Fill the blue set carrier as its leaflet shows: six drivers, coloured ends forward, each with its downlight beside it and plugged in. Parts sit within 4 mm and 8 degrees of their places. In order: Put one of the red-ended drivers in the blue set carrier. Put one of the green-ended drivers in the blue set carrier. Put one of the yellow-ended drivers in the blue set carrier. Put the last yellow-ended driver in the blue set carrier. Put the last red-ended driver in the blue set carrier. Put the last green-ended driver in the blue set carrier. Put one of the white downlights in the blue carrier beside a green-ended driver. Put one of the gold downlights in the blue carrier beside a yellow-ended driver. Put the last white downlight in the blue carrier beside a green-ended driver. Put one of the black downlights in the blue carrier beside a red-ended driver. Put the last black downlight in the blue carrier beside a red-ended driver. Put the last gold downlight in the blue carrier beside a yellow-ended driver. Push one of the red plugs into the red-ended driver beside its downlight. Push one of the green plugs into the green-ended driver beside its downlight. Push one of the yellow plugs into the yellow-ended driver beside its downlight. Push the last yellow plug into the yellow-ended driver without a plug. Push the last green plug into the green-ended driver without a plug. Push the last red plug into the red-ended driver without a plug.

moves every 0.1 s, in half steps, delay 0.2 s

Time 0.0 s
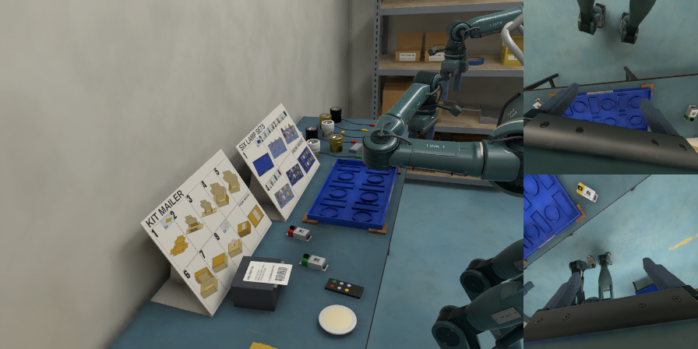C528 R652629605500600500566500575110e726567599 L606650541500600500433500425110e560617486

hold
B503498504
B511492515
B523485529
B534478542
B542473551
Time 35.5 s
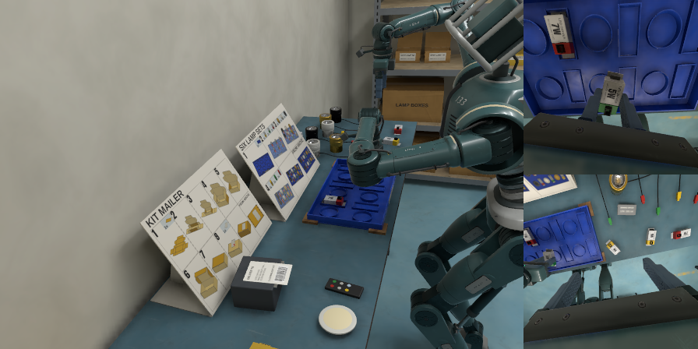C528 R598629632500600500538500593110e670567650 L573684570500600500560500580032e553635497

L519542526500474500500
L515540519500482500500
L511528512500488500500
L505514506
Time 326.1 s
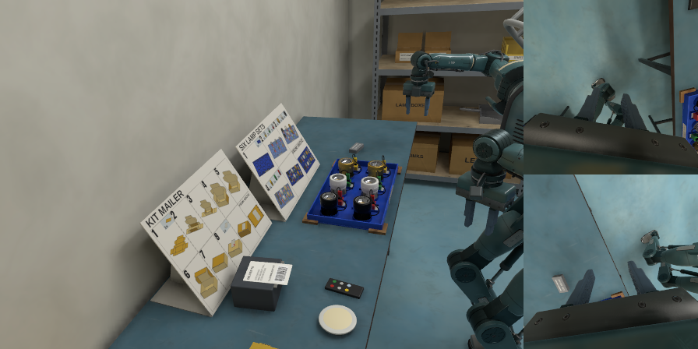C528 R642663655501600499584499446060e716622658 L611660453500600500440500580039e657621396

hold
hold
hold
hold
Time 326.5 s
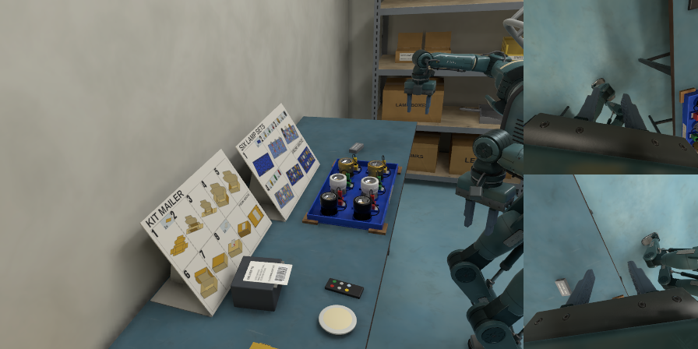C528 R643663657500600500584500446060e717622658 L611660453499600500440500580039e657621396

hold
hold
hold
hold
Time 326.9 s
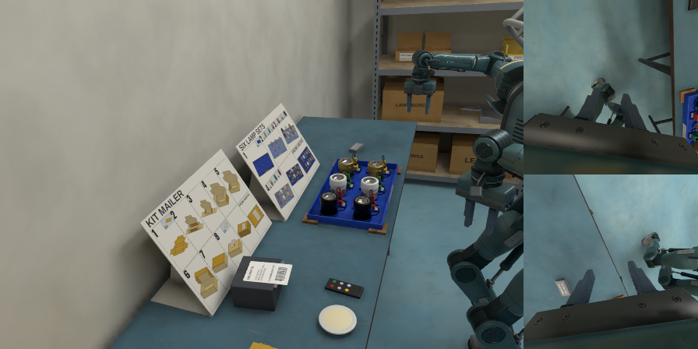C528 R643663657500600500584500446060e717622658 L611660453499600500440500580039e657621396

hold
hold
hold
hold
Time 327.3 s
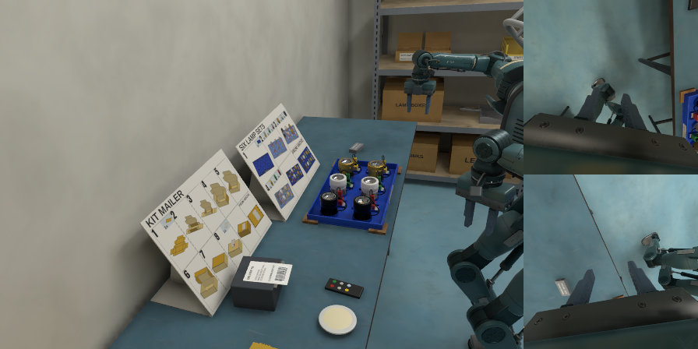C528 R643663657500600500584500446060e717622658 L611660453499600500440500580039e657621396

done
